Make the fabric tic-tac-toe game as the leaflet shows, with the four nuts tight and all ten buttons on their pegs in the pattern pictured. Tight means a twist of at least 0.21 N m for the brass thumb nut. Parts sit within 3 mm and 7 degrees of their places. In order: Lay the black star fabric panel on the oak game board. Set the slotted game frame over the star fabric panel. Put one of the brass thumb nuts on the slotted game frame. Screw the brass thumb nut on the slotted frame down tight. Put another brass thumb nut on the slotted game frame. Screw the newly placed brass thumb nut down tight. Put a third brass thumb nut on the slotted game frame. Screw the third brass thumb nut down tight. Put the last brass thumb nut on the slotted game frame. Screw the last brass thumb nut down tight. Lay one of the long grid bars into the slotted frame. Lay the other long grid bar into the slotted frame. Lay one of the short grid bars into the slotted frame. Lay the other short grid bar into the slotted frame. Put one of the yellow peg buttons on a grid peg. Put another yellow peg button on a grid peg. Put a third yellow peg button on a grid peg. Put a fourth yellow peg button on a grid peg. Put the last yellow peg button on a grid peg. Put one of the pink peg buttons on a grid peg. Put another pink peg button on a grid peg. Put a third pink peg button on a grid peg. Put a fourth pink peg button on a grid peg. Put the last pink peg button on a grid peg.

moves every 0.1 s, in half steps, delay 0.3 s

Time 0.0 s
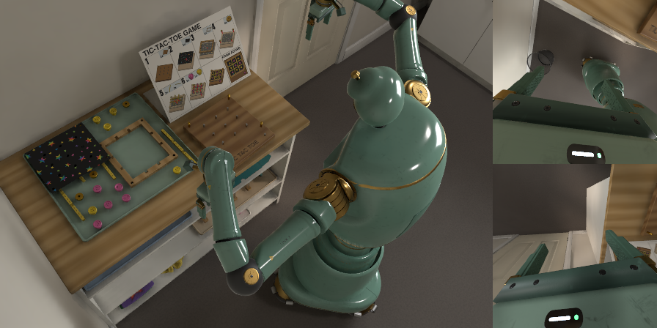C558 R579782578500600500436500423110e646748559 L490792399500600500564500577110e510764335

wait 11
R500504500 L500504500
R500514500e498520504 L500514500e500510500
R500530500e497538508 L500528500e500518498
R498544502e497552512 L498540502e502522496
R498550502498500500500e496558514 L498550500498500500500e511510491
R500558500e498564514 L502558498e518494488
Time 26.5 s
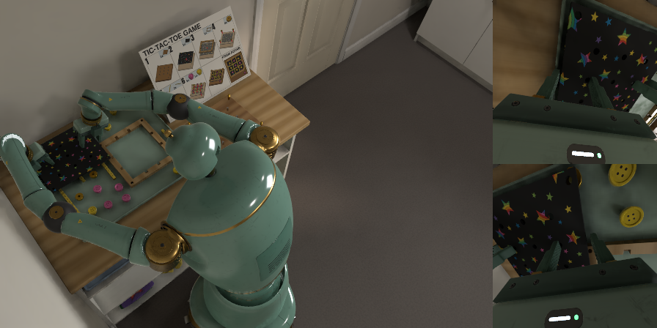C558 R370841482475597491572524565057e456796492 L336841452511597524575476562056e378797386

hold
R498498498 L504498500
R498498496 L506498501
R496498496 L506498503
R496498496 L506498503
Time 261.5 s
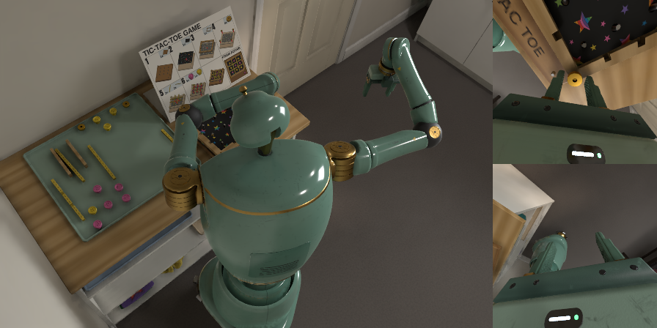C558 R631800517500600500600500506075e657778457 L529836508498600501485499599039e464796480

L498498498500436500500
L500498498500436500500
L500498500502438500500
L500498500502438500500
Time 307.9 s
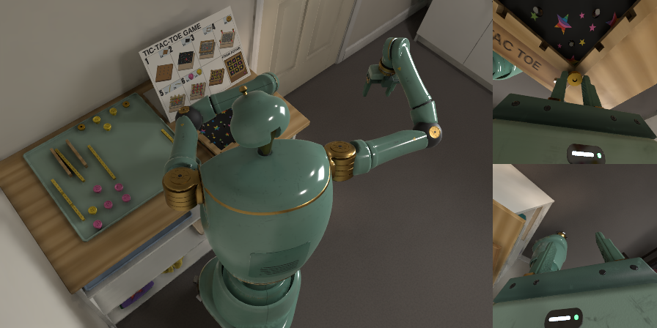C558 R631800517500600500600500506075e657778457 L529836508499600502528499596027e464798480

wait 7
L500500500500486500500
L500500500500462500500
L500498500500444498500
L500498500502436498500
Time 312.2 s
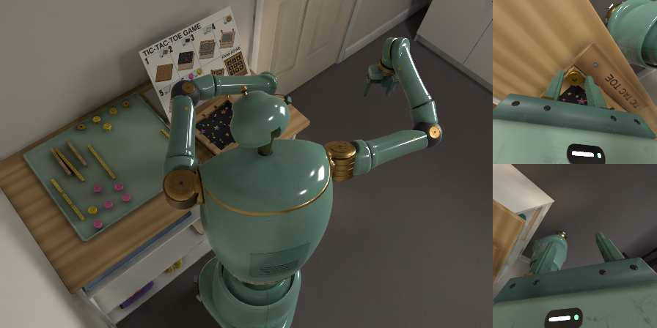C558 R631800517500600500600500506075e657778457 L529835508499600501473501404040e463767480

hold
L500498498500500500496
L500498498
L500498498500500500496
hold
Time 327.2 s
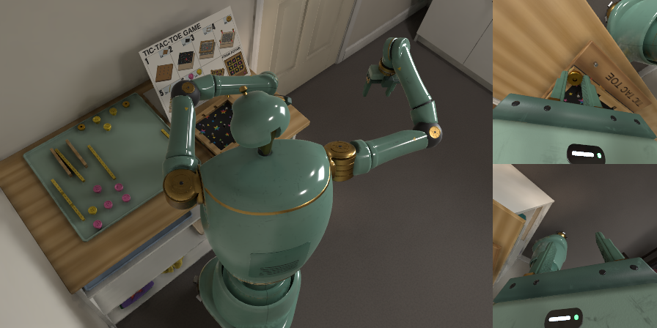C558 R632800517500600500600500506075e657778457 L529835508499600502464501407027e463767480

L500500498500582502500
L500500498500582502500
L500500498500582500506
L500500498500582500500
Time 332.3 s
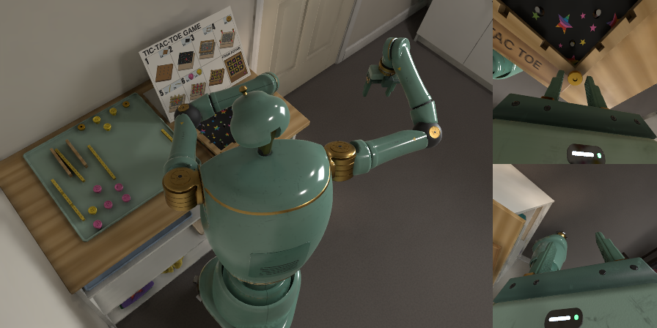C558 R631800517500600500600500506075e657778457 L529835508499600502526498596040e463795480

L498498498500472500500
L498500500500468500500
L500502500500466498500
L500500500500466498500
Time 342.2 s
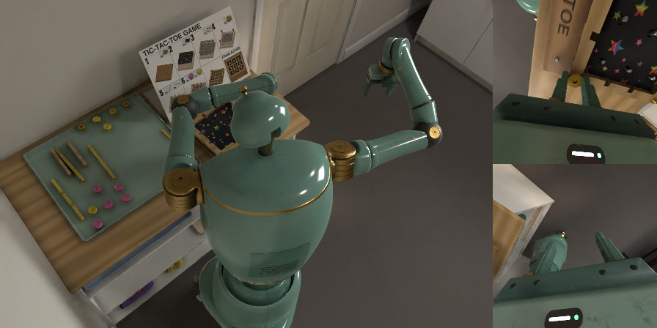C558 R632800517500600500600500506075e657778457 L529837508500600499424500565025e461786481

hold
hold
hold
hold
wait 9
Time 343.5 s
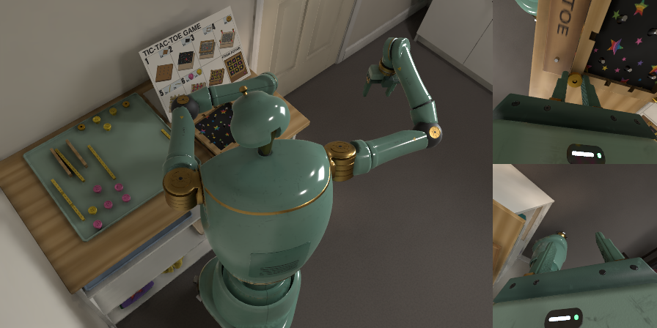C558 R632800517500600500600500506075e657778457 L529837508500600499425501567025e461786481

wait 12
L498500500502502500500
L498500500502504500500
hold
L498500500500506500500
L498500500500508500500
hold
L498500500500506500500
L498500500500506500500
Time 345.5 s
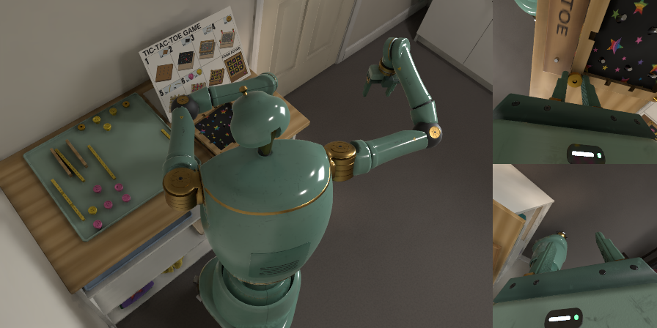C558 R632800517500600500600500506075e657778457 L529837508500600500426500568025e461786481

L498500500500508500500
hold
L498498498500506500500
L500498498500506500500
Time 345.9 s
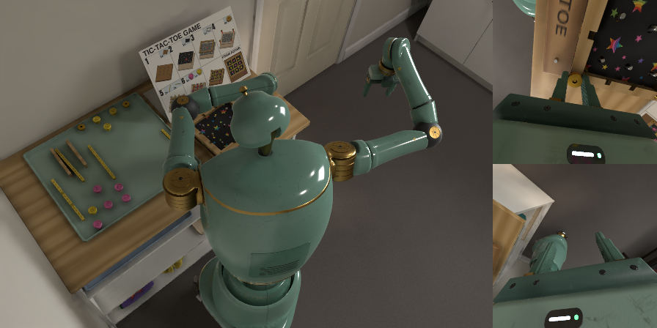C558 R632800517500600500600500506075e657778457 L529837508500600500428501569025e461786481

hold
hold
hold
L500498498500504500500
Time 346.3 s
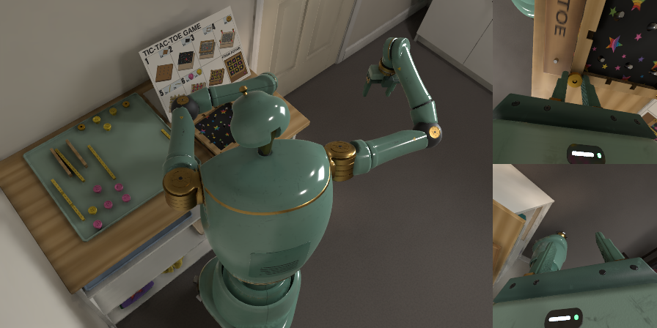C558 R631800517500600500600500506075e657778457 L529837508500600499429501571025e461786481

hold
L500498496
L500496496
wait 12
L500496498500504500500
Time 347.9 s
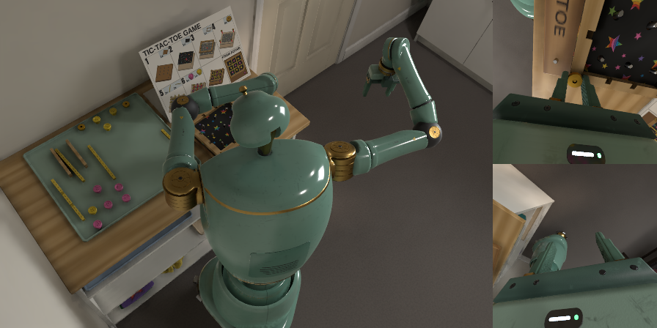C558 R631800517500600500600500506075e657778457 L529837507500600500430500572025e461786481

L500498498500506500500
L500498498500508500500
L500498498500508500500
L498498498500508500500
L498498500500508500500
L498498498500508500500
L500498498500508500500
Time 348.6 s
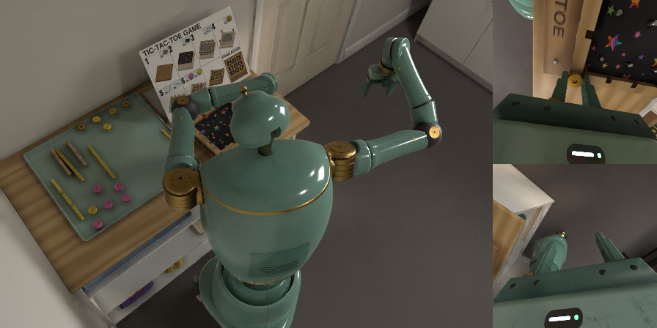C558 R631800517500600500600500506075e657778457 L529837507500600500432500573025e461787481

L498498498500508500500
L498498498500510500500
L498498498500510500500
L498498498500508500500
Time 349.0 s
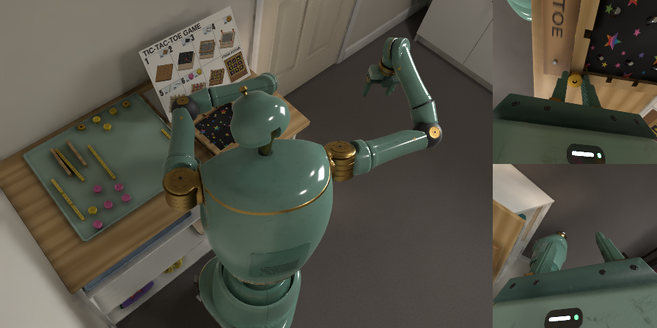C558 R632800517500600500600500506075e657778457 L529837507500600500434500575025e461787481

L500498498500508500500
L500498498500508500500
L500498498500510500500
L498498498500510500500
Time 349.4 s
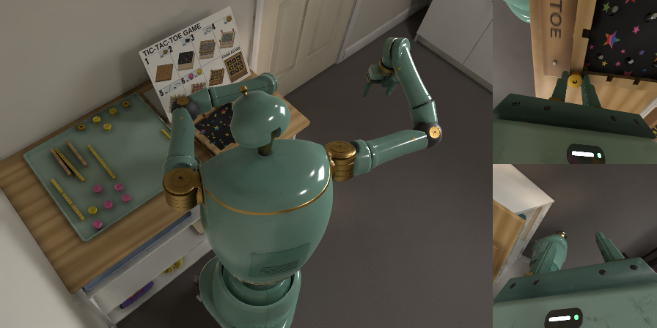C558 R632800517500600500600500506075e657778457 L529837507500600500437500578025e461787481

L498498498500510500500
hold
L500498498500508500500
L500498498500510500500
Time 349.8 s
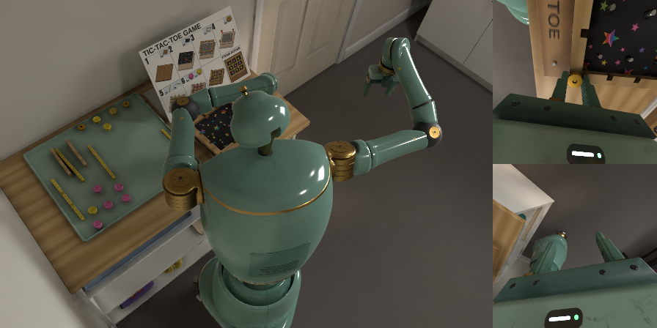C558 R632800517500600500600500506075e657778457 L529837507500600500440500580025e461788481

L500498498500510500500
L500498500500510500500
hold
L500498498500508500500
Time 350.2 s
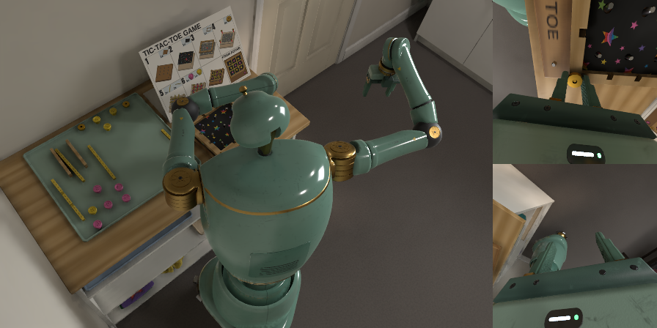C558 R631800517500600500600500506075e657778457 L529837507500600500443500582025e461788481

hold
hold
hold
hold
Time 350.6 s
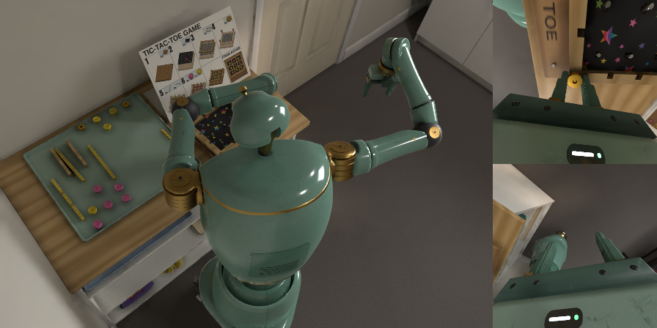C558 R631800517500600500600500506075e657778457 L529837507500600499445500584025e461788481

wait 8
L500498498500504500514
hold
hold
hold
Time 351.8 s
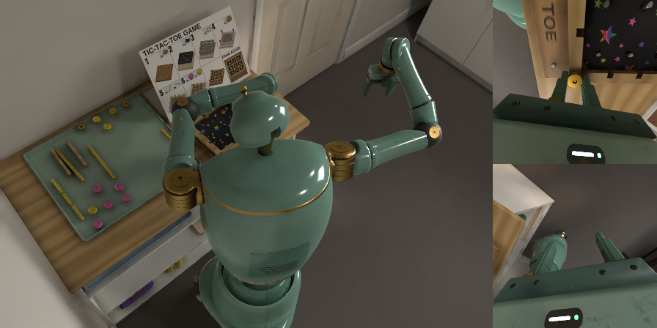C558 R631800517500600500600500506075e657778457 L529837507500600499446500584025e461788481

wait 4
L500500500
hold
hold
L498492500500496500500
L498482498502492500500
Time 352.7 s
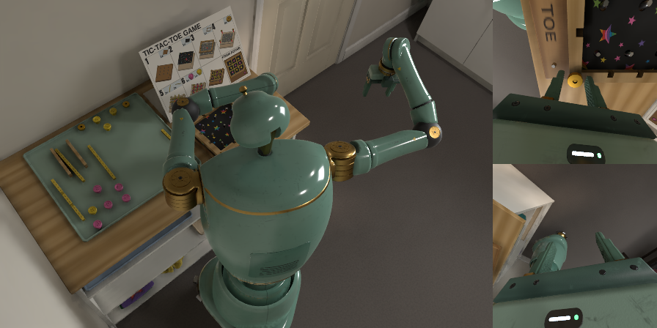C558 R631800517500600500600500506075e657778457 L529837507500600499448500585039e462788481

L498474498502486500500
L498468498500482500500
L500470500500478500500
L498474500500476500500
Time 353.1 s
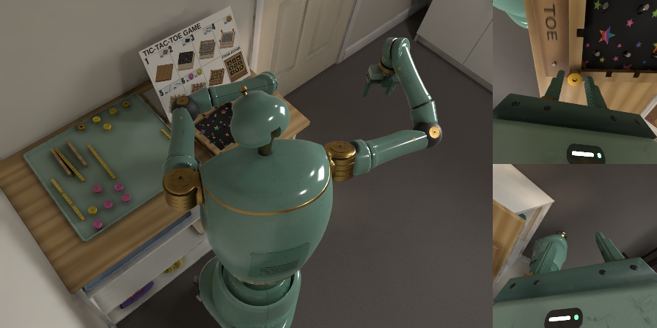C558 R631800517500600500600500506075e657778457 L528835507500600500444500583039e461787481

L493476495500470500500
L483478494502466500500
L471486491502464500500
L463494488500462500500
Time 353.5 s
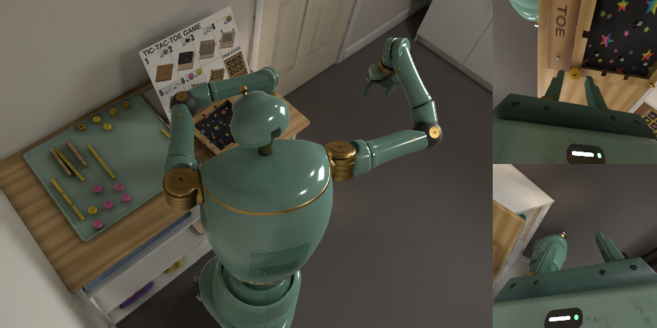C558 R632800517500600500600500506075e657778457 L528829507500600500431500573039e461781481

L457498485500460500500
L456498483500460500500
L454498481500462500500
L452498482500462500500
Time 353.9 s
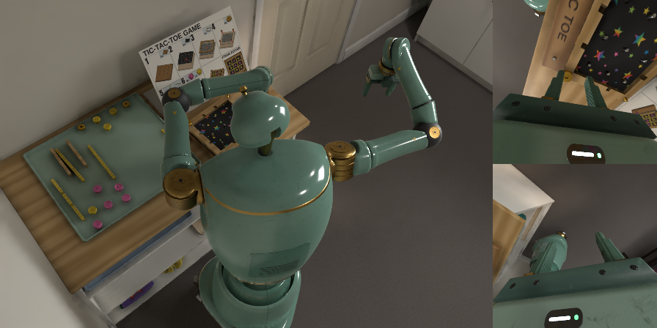C558 R631800517500600500600500506075e657778457 L522826505500600501414499551039e455776481

L452500480500462500500
L452500480500460500500
L452498480500460500500
L452496480500462500500
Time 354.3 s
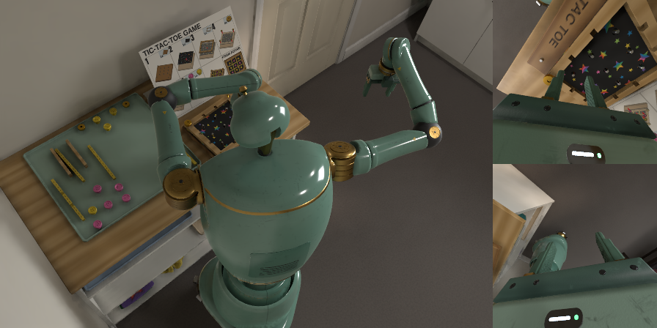C558 R631800517500600500600500506075e657778457 L512826502500600502403499525039e445772478

L452496478500462500500
L450498478500462500500
L452498480500462500500
L452498482500462502500
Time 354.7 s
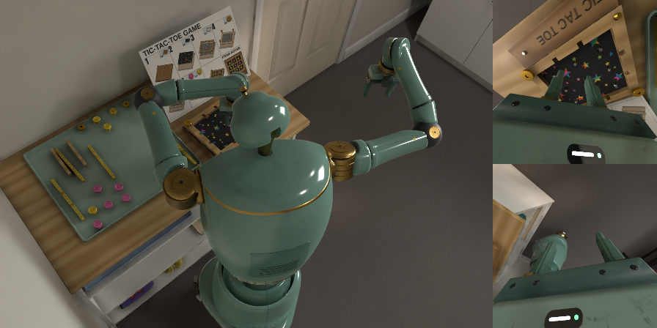C558 R631800517500600500600500506075e657778457 L502826497500600502400500496039e435769474

L452500484500460502500
L452502484500460500500
L452502484502462500500
L450500484502462500500
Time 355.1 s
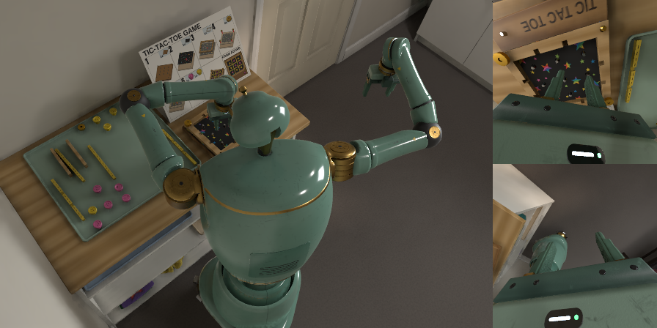C558 R631800517500600500600500506075e657778457 L492826493499600503405500468039e425765469

L449498486500462500500
L451498488500460500500
L457498489500460500500
L463498492502462500500
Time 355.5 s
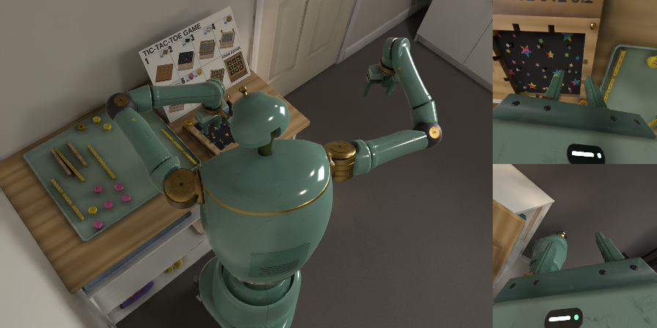C558 R631800517500600500600500506075e657778457 L481826490498600504418501442039e417763462

L464500494502462500500
L464500494500462498500
L464500496500462498500
L464500496502462500500
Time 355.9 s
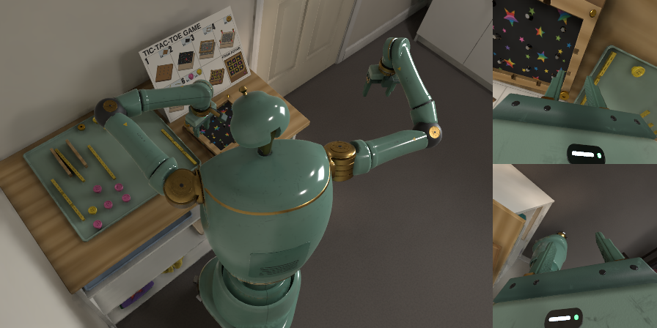C558 R631800517500600500600500506075e657778457 L472826488498600504438502421039e410761455

L464498496502460500500
L464498498502460498500
L462500498502462498500
L462498496502462500500
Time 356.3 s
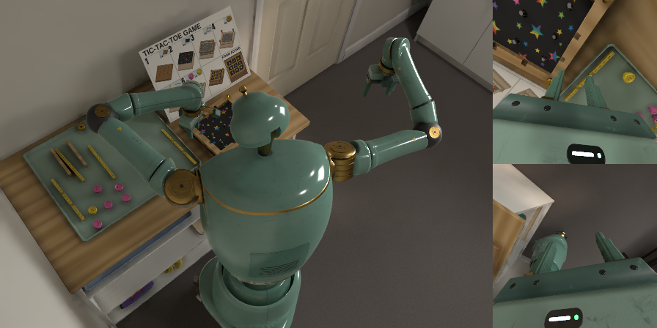C558 R631800517500600500600500506075e657778457 L465826487498600504463503407039e405761449

L462498496502462500500
L462498496502460498500
L464498494500460498500
L466498494500462500500
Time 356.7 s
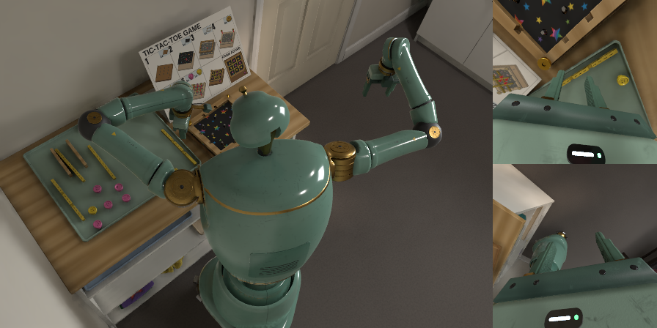C558 R631800517500600500600500506075e657778457 L457826487497600505491505401039e401760443

L464500494502462500500
L464500496502462498500
L464498498502462498500
L466500500502460500500
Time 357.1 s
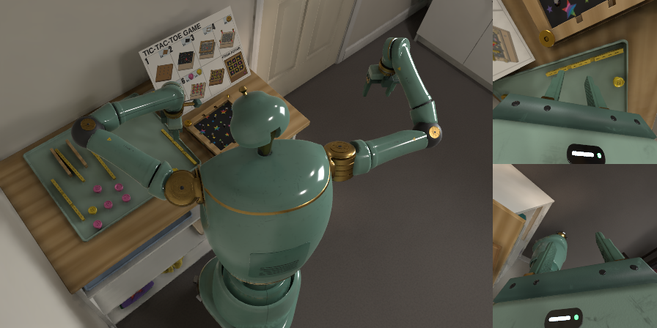C558 R631800517500600500600500506075e657778457 L449826486497600505520506402039e397760437

L468500502502460500500
L468502502502462498500
L467502504502462498500
L469502506502462500500
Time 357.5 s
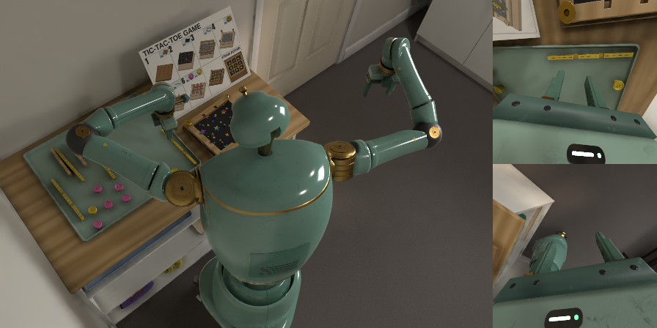C558 R631800517500600500600500506075e657778457 L442826486496600506547507412039e395761431

L469500508502462500500
L471498509502460498500e499492490
L469498510502460498500
L468498512502462498500
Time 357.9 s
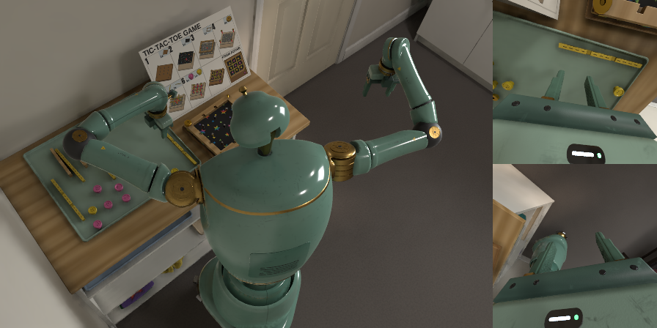C558 R631800517500600500600500506075e657778457 L435827487496600506570508429039e393762427

L462500518502462498500
L459500523502462498500
L459502527502462498500
L460502530502460498500
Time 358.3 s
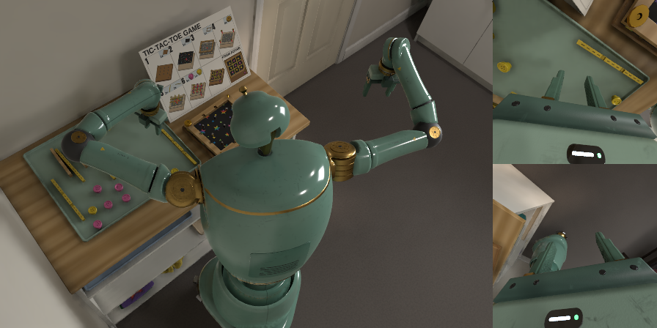C558 R631800517500600500600500506075e657778457 L428827489495600507587507452039e393761425

L462502532504460498500
L464502536504462498500
L465504540504462498500
L467504544502462498500
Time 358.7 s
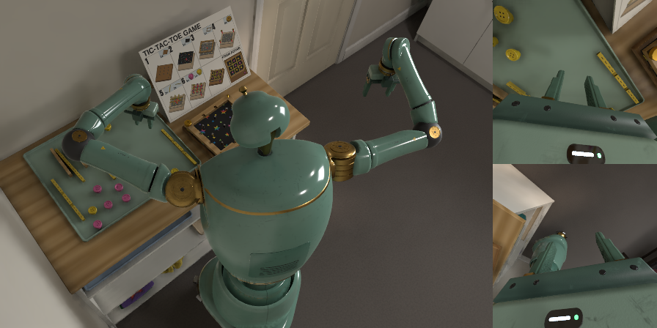C558 R631800517500600500600500506075e657778457 L419827495495600506598506479039e393762426

L468502547502462498500
L468502549504462498500
L466502548504462498500
L464502546504460498500e514510534
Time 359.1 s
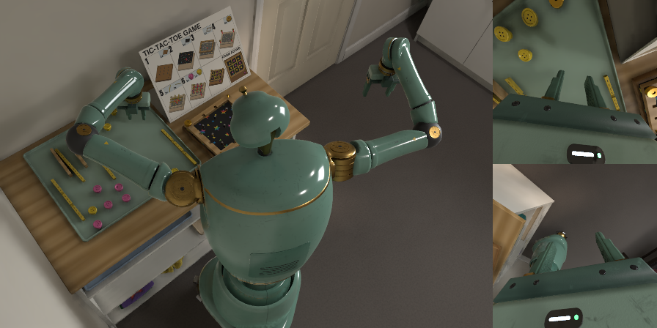C558 R631800517500600500600500506075e657778457 L412828504495600507600505507039e395761431

L465504544504460498500
L465506542504462498500
L471506539504464500500
L477510538504468500500
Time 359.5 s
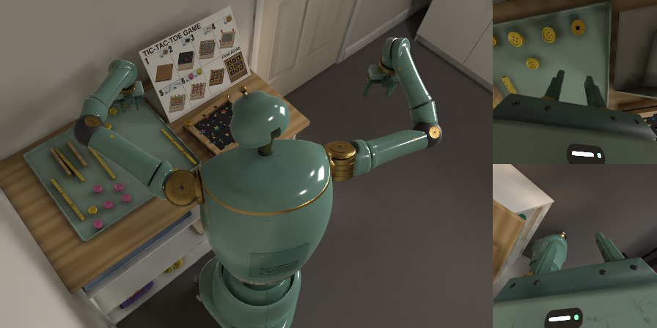C558 R631800517500600500600500506075e657778457 L405829514494600507593503536039e398762439

L481514538504474498500
L482520536502478498500
L484526536502482500500
L488530535502488500500
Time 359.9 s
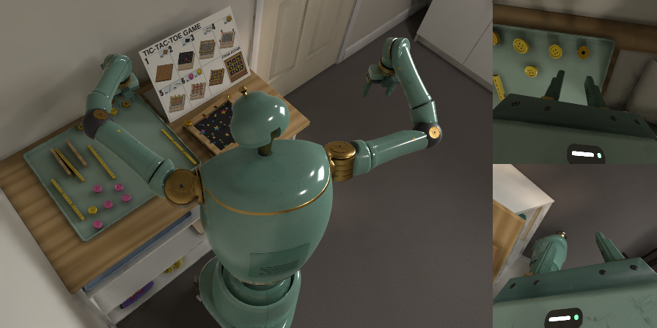C558 R631800517500600500600500506075e657778458 L399831523493599508581501558039e402764446

L493528527502492500500
L496520516502494500500
L497508506
L500502502
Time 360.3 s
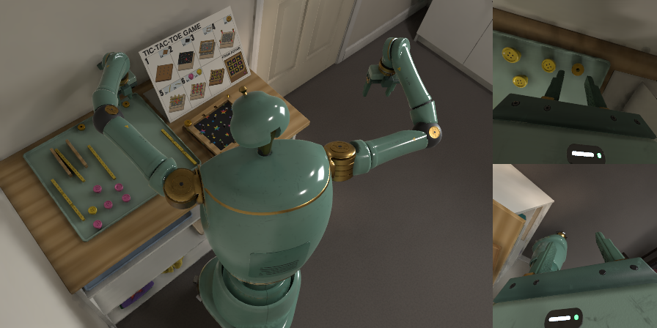C558 R631800517500600500600500506075e657778458 L395837530494600507574500568039e407769454

hold
hold
hold
hold
